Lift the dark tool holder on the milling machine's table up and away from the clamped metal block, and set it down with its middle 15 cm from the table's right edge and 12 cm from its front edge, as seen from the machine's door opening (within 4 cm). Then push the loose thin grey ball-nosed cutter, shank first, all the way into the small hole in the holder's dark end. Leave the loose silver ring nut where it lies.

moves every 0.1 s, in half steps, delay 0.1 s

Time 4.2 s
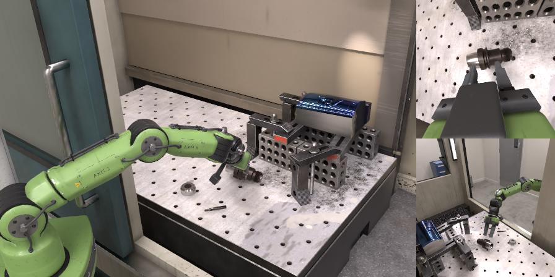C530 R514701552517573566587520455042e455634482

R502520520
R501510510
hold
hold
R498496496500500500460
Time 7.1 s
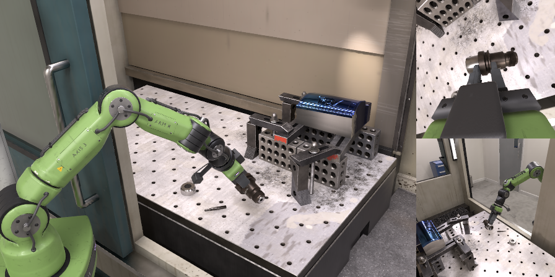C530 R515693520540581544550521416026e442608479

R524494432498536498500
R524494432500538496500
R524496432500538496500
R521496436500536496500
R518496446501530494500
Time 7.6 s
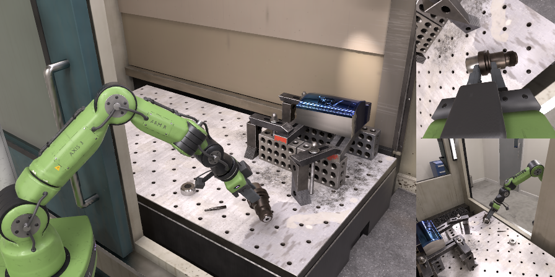C530 R523694501553581525515520403026e441606478

R513494459503522494500
R505494476
R499492490500504498500
hold
R496490500500500496500
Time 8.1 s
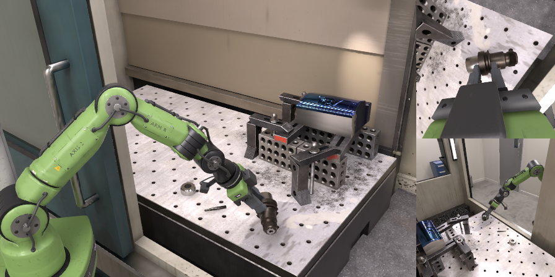C530 R525695494557580518502520402026e442606477

hold
hold
hold
hold
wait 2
R498490498498500496500
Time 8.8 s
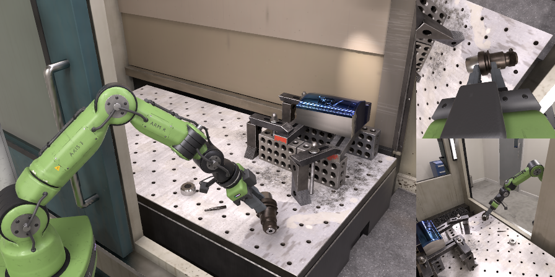C530 R525695494558579518503521402026e442606477

hold
R496492498
R496492496500500498500
R496500498
R498516498
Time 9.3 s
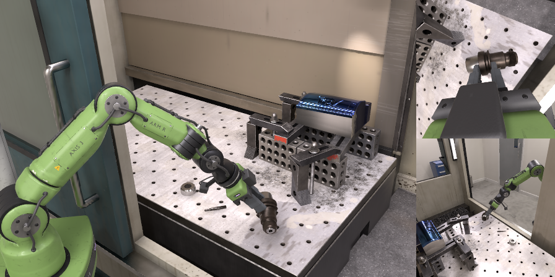C530 R525695494559579518503520402026e442606478

R498528500
R498526498
R496516500
R496510498
R498508498500500500516
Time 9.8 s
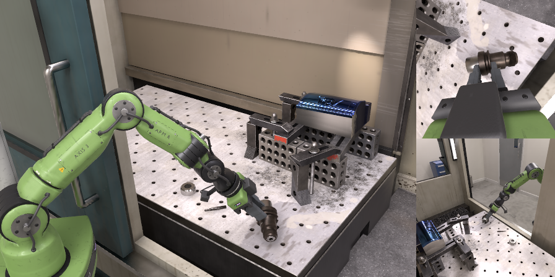C530 R526703495559579518503520402026e444611479

hold
hold
hold
hold
hold
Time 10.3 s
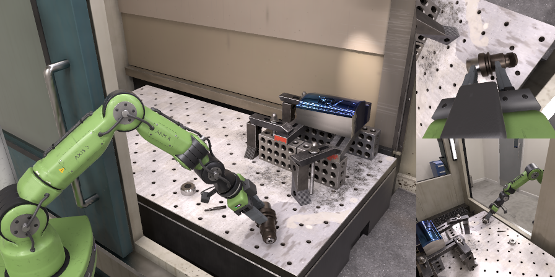C530 R526703495559579518503520402042e445611479

hold
hold
R483472492498492500500e484480496
R471448487494482501539e473460487
R475454487490464503500
R491478489484448502500
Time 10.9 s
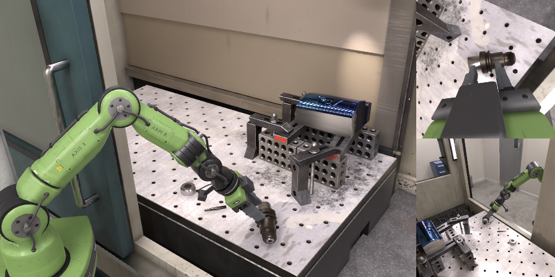C530 R523698494557580520509518402042e442607478

R505498491482440500500
R509504493484438498500
R507506495486438498500
R505506494488438497500
R507508495491438493500
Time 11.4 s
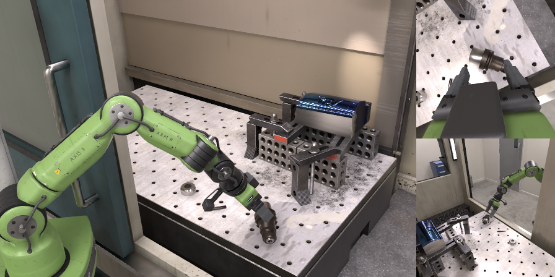C530 R523697492543584534557504418081e448610469

R509508495491438491500
R509508495493440489500
R509508495495440487500
R507508495499440488500
R507506495499440488500
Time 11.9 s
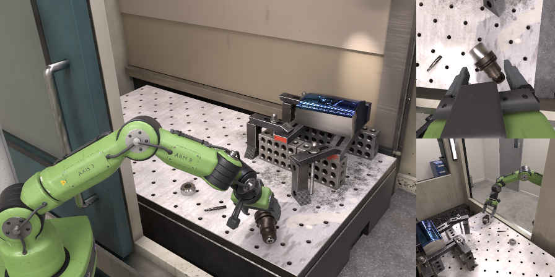C530 R526700491525584548594491466081e459625456

R507506495501450488500
R504504496503464490500
R500498498503480494500
R498496498
hold
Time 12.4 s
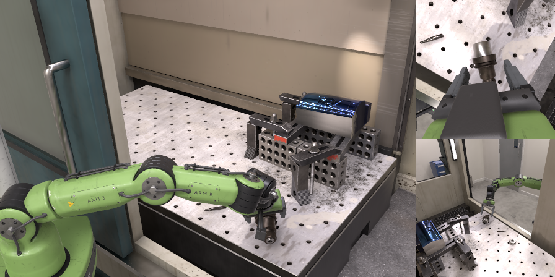C530 R528701490514582556599483500081e464640447

hold
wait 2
R496498500
hold
R496498500
hold
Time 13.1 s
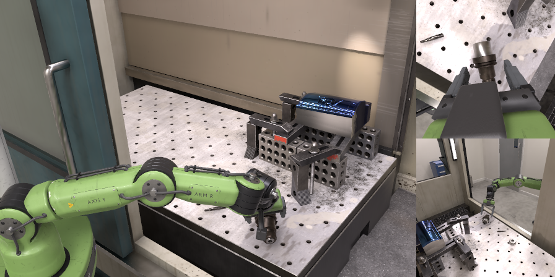C530 R528702490514582556599484499081e464639447

hold
R499512508500500498500
R500524516
R499532522
R501532522
R502530520
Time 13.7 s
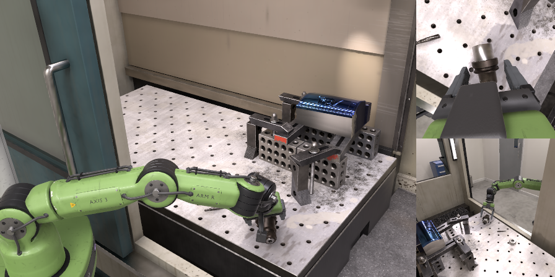C530 R528708495514582556599483500081e465644450

R500524516
R499512510500500498500
hold
hold
R496498498500500500460
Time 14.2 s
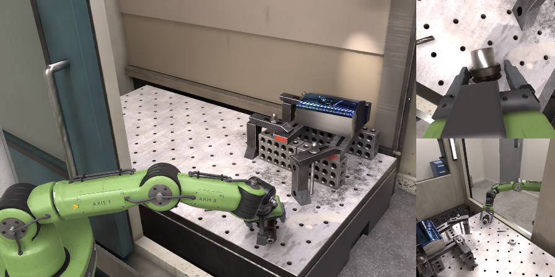C530 R529712497515582556598482500081e465646451

R498498498500500500460
R498498498500500500460
R496496498500500500460
R496496498500500500460
R496496498500500500490
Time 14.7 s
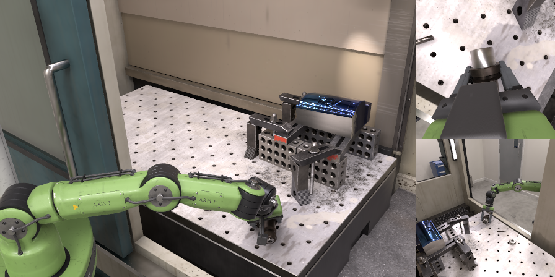C530 R529712497515582556598482500061e465647451

R496496498500500500490
R496496498500500500490
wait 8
R481470494
R469444488502502500500
R473434491506514505500
R479446492507522511500
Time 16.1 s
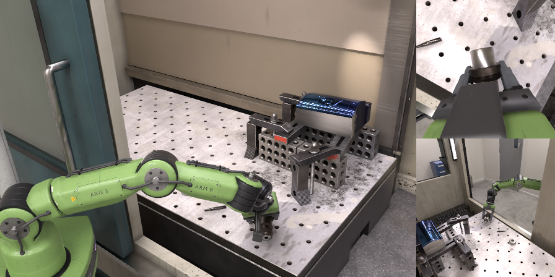C530 R525705496516581556599484495061e463634454

R489466495507524511500
R494480495505518509500
R496488498504510504500
hold
hold
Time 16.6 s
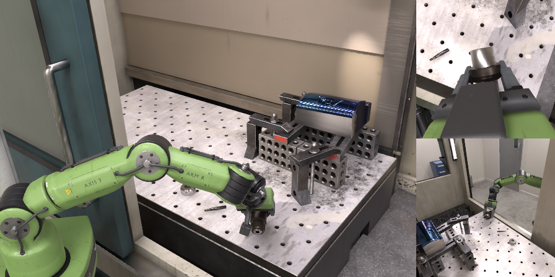C530 R524701496518580557598491481061e461629455

R496492498500500500500
hold
hold
R496490496502506504500
R496488498505514507500
R496486498509524511500
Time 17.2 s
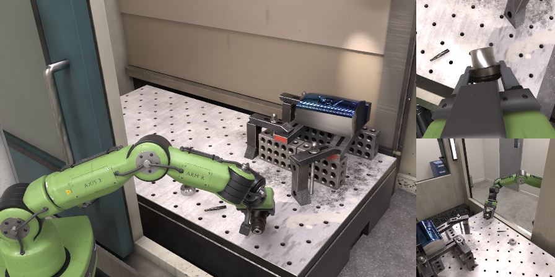C530 R524701496518580557597494478061e461628454

R496486498510530515500
R498486496512534517500e498492502
R500488498512534517500e500496504
R500488498512532517500e498494498
R500488498512532517500e497490494
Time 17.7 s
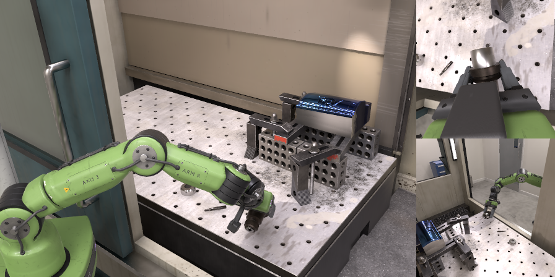C530 R525700496523577559587511452061e459625455

R498488498514532518500e497490494
R498488498514532518500e499492494
R500490498514532520500e501496490
R500490498516530520500e499496488
R500490498516530518500e499496490
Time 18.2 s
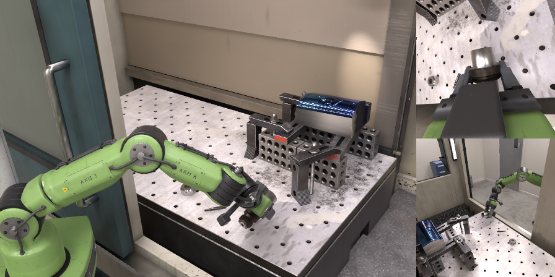C530 R526699496528574561566532432061e459623453

R500490498516530518500e499496492
R500490498516530520500e499498490
R500490498516530520500e499496490
R500490498516530520500e501498490
R500490498518530518500e501498490
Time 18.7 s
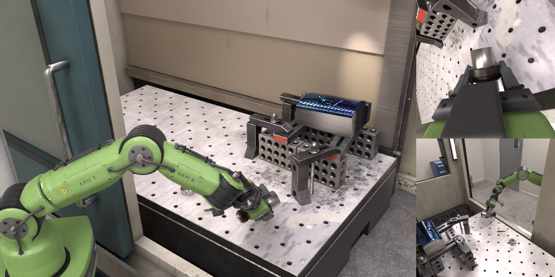C530 R527698496532570563541550424061e458622452

R500492498518530518500e501500490
R500492498518530520500e501500488
R502490500520528520500
R502490498520528520500
R500494498520528520500
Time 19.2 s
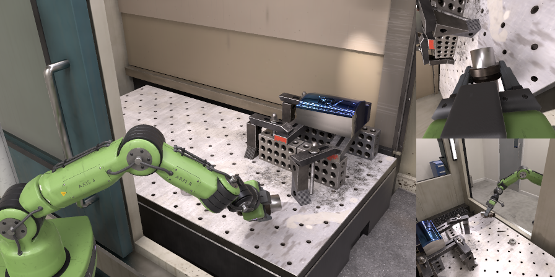C530 R528698497538566565506569427061e458621449

R500492498520528520500
R500492500520528520500
R502492498520526520500
R502492498522526521500
R502492498522526521500
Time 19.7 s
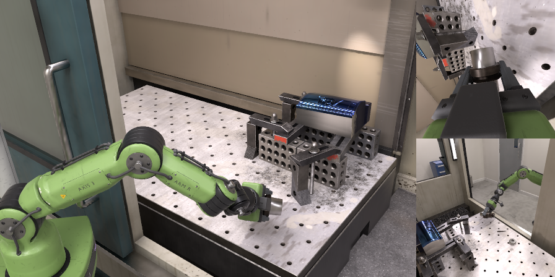C530 R529698497543562566475578443061e458622446

R500492500522526521500
R500492498522526521500
R500492500524524521500
R502492498524524521500
R502492498524524521500
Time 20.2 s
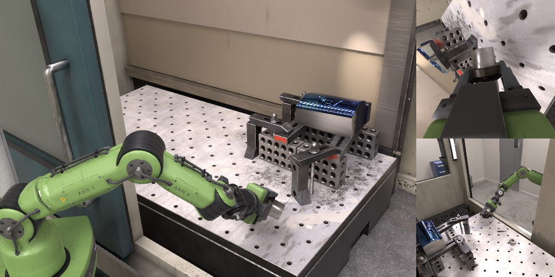C530 R531698498547557568449580468061e458623443

R500492500524524521500
R500492498524524521500
R500492498524524521500
R502492498526522521500
R502492500526522521500
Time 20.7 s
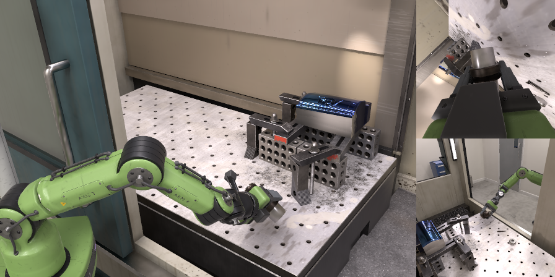C530 R532698498551552568430571499061e459625440

R502492498526522521500
R500490500526522521500
R500492498526522521500
R500492500526520521500
R500494500526520521500
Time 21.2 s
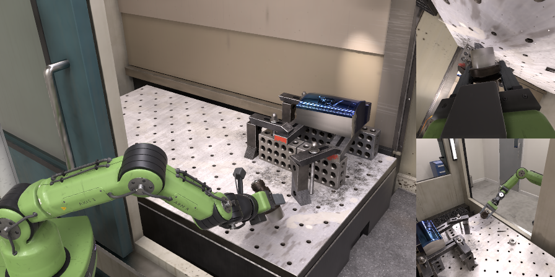C530 R533698498555547569420552529061e459627437

R502492498526520521500
R502492498528520521500
R502490498528520521500
R500492500528518519500
R500492498526516519500
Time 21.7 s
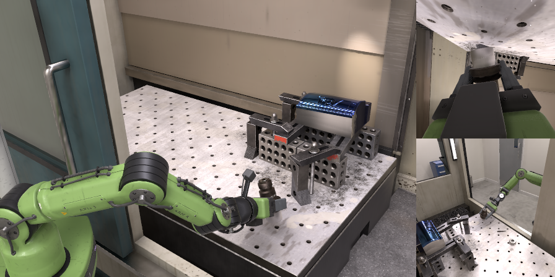C530 R534698499559543569419529551061e460629434

R500492498522514517500
R500490498518512514500
R498494498517512512500
R498492500517510510500
R498492500511506507500
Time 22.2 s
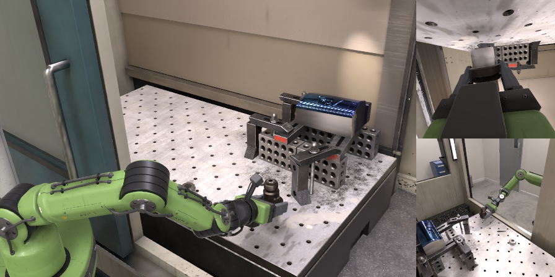C530 R535697499562538569424505565061e460632431

hold
hold
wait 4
R498492500
hold
hold
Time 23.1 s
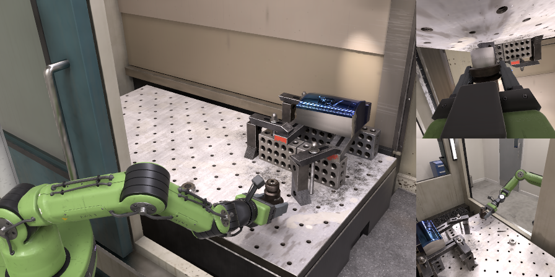C530 R536697499562537569426500567061e460633431

hold
R498510498498500500500
R498528498
R498534498496500500500
R500526498e509520513
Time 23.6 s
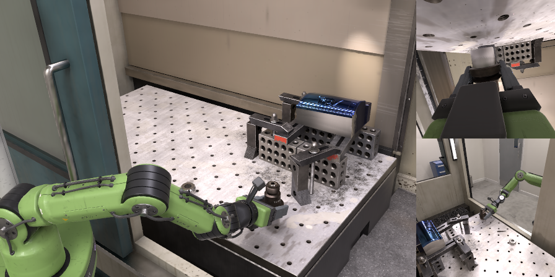C530 R536702499562539568426500567061e462636432

R498516498498500500500e507516511
R496512498500500502523
R496506498
hold
hold
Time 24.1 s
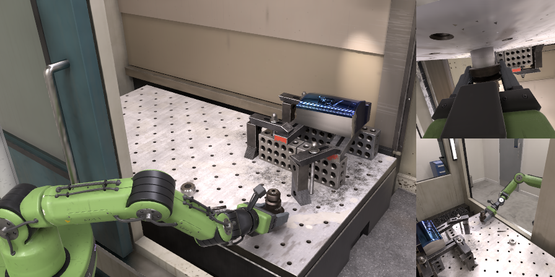C530 R536706499562540568426501567061e463639433

hold
hold
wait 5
R498498500
hold
hold
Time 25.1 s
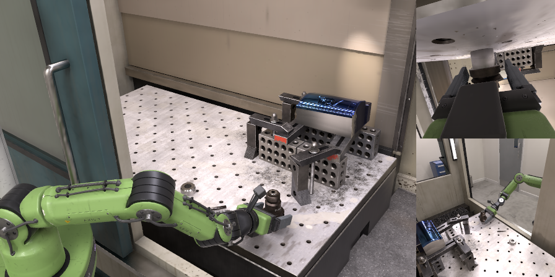C530 R536707499561540568426501567084e463639433

hold
R475478473
R449460452498500502460
R430456462492504519460
R420468493485510539460
R425484524478514550500
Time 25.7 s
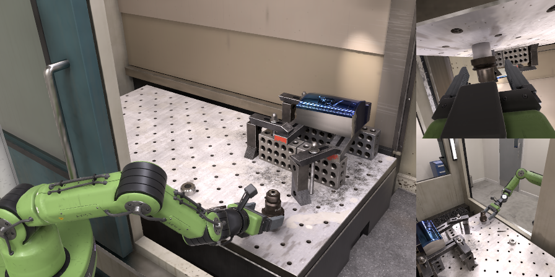C530 R527701493560545566427498568084e458628429

R433496541476516554500
R440500545474520553460
R441498543472524551470
R439496543468526549500
R439496543466526546500e487490581
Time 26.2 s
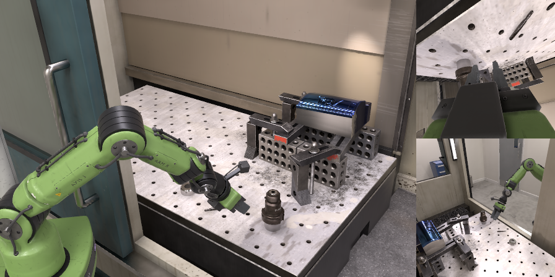C530 R509700504538582542446483582024e448606453

R439494543467528544500e509520563
R439494541465530544500e518540569
R435502541463532542500e513554598
R437514541465530538500e502564621
R454536529477520526500e506568589
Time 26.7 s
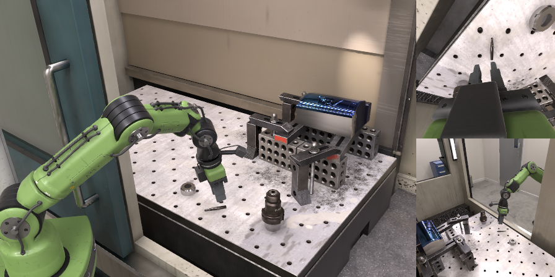C530 R494700515508599508474494596024e450616474

R476550513489508511500e515560546
R490538499496502504500
hold
R496500498
hold
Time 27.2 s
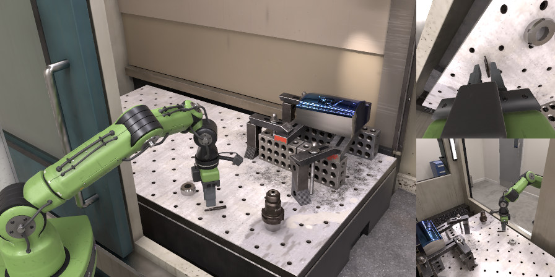C530 R489708518500600500480500598024e452624480

hold
R500506498
R500516498
R500522500e510526501
R500524500e510528501
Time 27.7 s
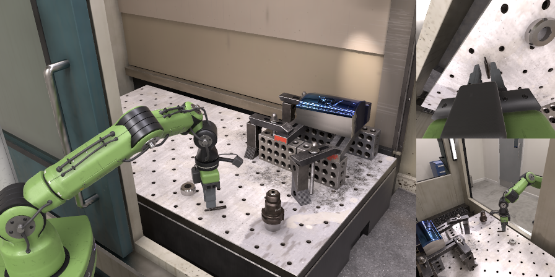C530 R490711518500600500480500598024e453626480

R500522498e508522501
R500520498500500498500e508520501
R498510498
hold
hold
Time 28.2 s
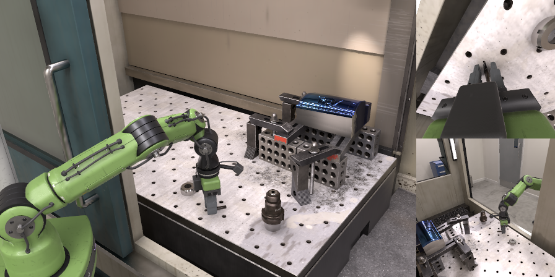C530 R490716518500600500480500598024e455630480

R498496498500500500476
hold
R498498498
hold
hold
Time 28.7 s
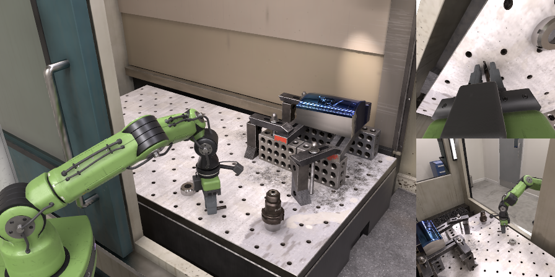C530 R490716518500600500480500598010e455630480

hold
hold
hold
R498456498
R498420498
R502418496502490496500
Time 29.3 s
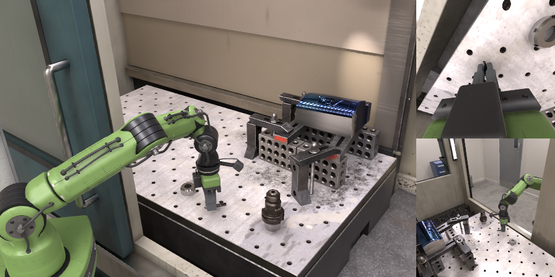C530 R490708518500600500480500598009e453625480

R505446493501482494500
R505472494500486496500
hold
R498496498
hold
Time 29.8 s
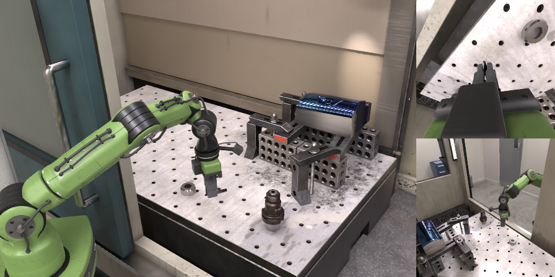C530 R491702518503600501472500596009e451621479

R498494496
R503480494500490496500
R509464493501478492500
R515458490501464488500
R522460486502450484500
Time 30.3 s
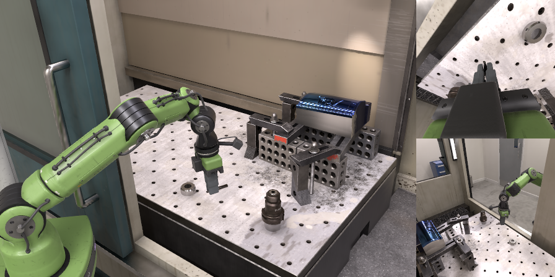C530 R493697517507600501462501592009e450618478

R524466485500444482500
R524470483498444480500
R524474485496444479500
R526476485494444479500
R526478485493444477500
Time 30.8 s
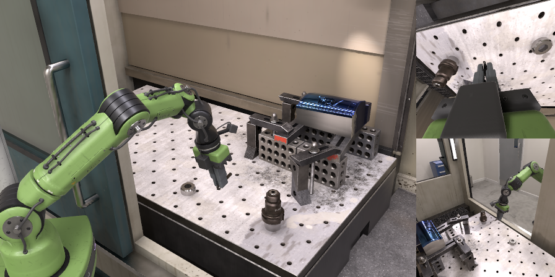C530 R500689513523597507420515558009e447608469

R526478483491444477500
R524478483489446477500
R524480485487446476500
R524482485485446476500
R526480485485448476500
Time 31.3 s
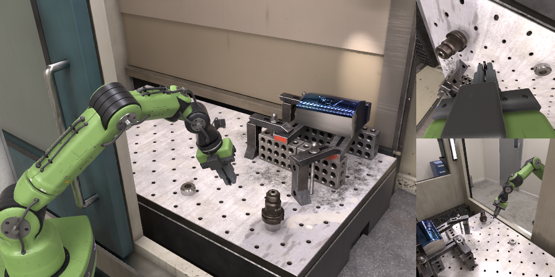C530 R508684509539591512408538509009e443603464

R526480485483448474500
R526480483481450474500
R524482483479450473500
R524480485477452473500
R524480485475452473500
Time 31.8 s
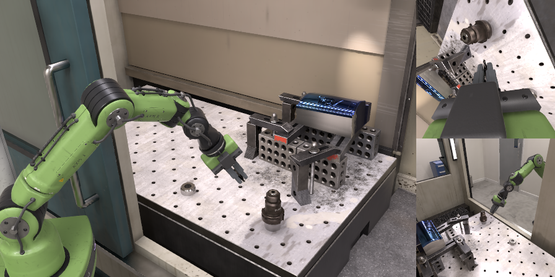C530 R515680506553583517426555461009e441599461

R524480485473454471500
R524480483471454471500
R524480485471456471500
R524480485471458471500
R524480483467458470500
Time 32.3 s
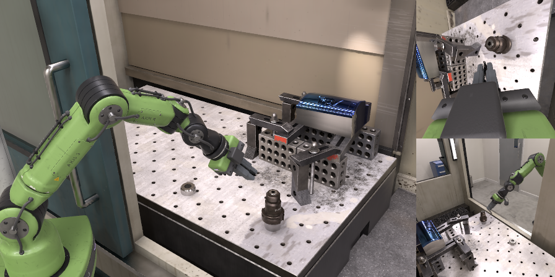C530 R521676503565574520461555426009e439597459

R524480483465460470500
R524478483465462470500
R524480485465462468500
R524480485463464468500
R526482485461466467500
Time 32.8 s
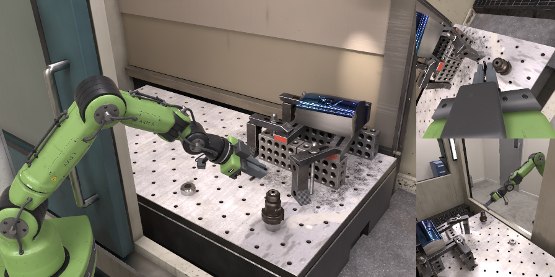C530 R529671498577559524509528404009e439597458

R528486487463470470500
R529496491471476474500
R529506495478482481500
R528516499487490490500
R526522505
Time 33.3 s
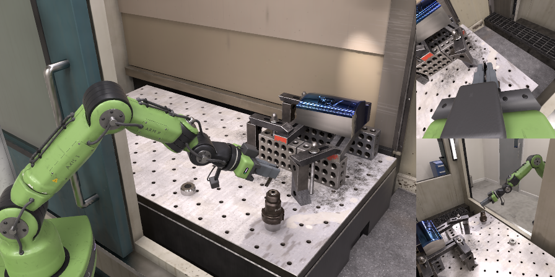C530 R537672497582550527531500405009e443601458

R516514504
hold
R496496498
hold
R498498498
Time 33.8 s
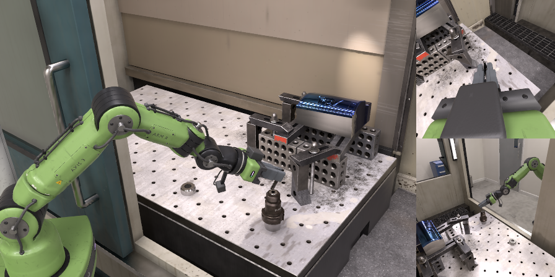C530 R539674498582550527531500405009e445603459

R498502498
R498506498
R498508498
R500506498
R500504498
